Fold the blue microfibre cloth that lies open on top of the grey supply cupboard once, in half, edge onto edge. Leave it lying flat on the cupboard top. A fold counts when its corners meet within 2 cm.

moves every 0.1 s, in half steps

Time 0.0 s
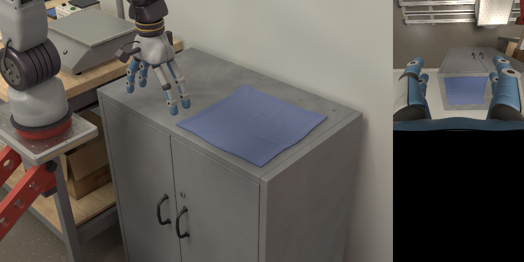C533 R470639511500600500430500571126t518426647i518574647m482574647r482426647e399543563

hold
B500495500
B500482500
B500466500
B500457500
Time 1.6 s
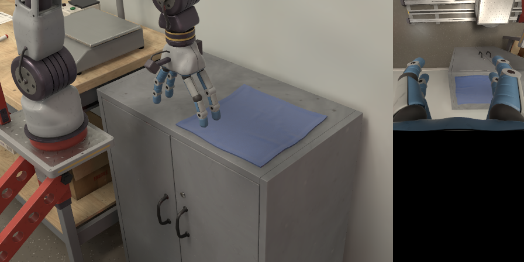C533 R487640500500600500430500571126t518429647i518571647m482571647r482428647e414544549

R557516558503498497500t500510500i500490500m500490500r500510500
R569520569t500510500i500490500m500490500r500510500
R574520574503498497500t500507500i500490500m500490500r500510500
R577524577505498497500t500505500i500490500m500490500r500510500
R577524575505498495500t500505500i500489500m500489500r500511500
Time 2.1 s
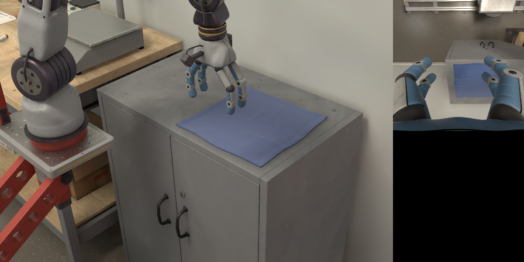C533 R505645519502600502428500570097t518442647i518555647m482555647r482445647e424546550

R579526575t500506500i500489500m500489500r500511500
R577526577503500497500t500507500i500489500m500489500r500511500
R575528576503500497500t500508500i500489500m500489500r500511500
R575530574503500497500t500508500i500489500m500489500r500511500
R577534575505498497500t500508500i500489500m500489500r500511500
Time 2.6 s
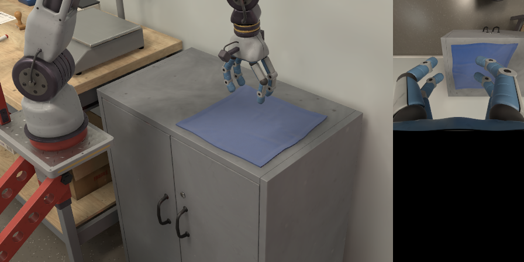C533 R526653539504600504428500570069t518454647i518539647m482539647r482461647e439551554

R575536574505498497500t500509500i500489500m500489500r500511500
R574538574503500497500t500509500i500489500m500489500r500511500
R574542574503500497500t500509500i500494500m500494500r500506500
R574546572503500497500t500510500i500496500m500496500r500504500
R572546570503500497500
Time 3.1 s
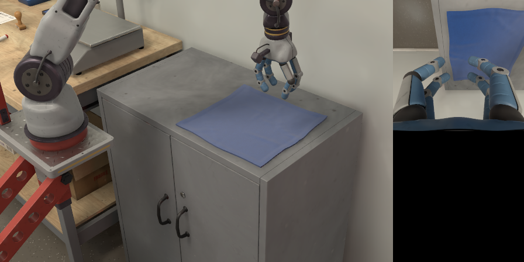C533 R546664560506600507428499569042t518468647i518526647m482526647r482474647e456562560

R571548569503500497500t500506500
R571552569503500497500t500503499i500496499m500496499r500504499
R569554569t500503500i500499500m500499500r500501500
R569554569503500497500t500502500
R567556566i500501500m500501500r500499500
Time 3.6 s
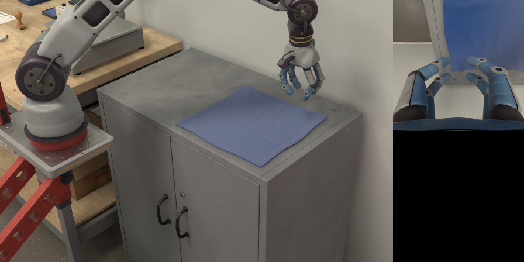C533 R564678579508599509428499569033t518475647i518524647m482524647r482476647e473578568

R564554564
R555548555501500496500
R545538545
R534528532
R523520524
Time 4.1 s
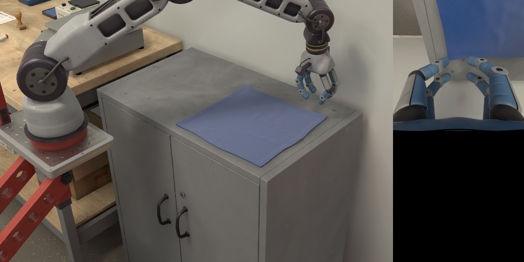C533 R578689593509599509428500569033t518475647i518524647m482524647r482476647e484594575

R512510511
R505504503
hold
hold
R501512504500494500500
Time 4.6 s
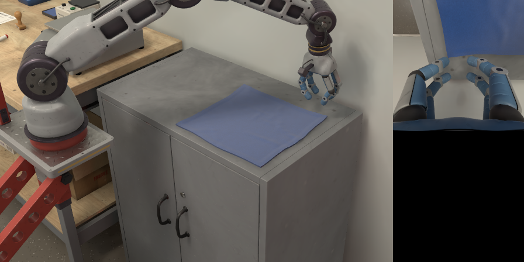C533 R580691594510599510427500569033t518475647i518524647m482524647r482476647e486597576

R504526509500486500500
R506538510500484500500
R506538508500488500500
R503534507500492500500
R501528504500494500500
